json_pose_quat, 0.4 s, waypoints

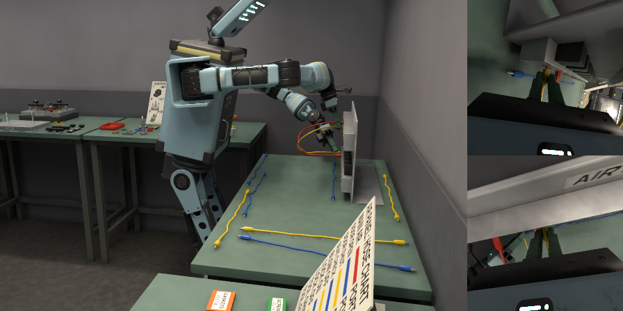R 545 86 218, 35 -1 -94, -2 -100 0, 12. L 539 192 76, 46 -66 -59, -1 -67 74, 12. Base. Camera 494 -1781 577, -21 94 -26, 98 21 -1
{"right": {"position": [0.545, 0.086, 0.218], "rotation": [0.002, 0.984, -0.009, 0.178], "gripper": 0.012}, "left": {"position": [0.539, 0.192, 0.076], "rotation": [0.396, 0.887, 0.093, 0.220], "gripper": 0.012}, "base": [0.000, 0.000, 0.000]}

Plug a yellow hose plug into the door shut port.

{"right": {"position": [0.559, 0.081, 0.221], "rotation": [0.002, 0.979, -0.013, 0.203], "gripper": 0.000}, "left": {"position": [0.559, 0.194, 0.088], "rotation": [0.402, 0.876, 0.099, 0.249], "gripper": 0.000}}
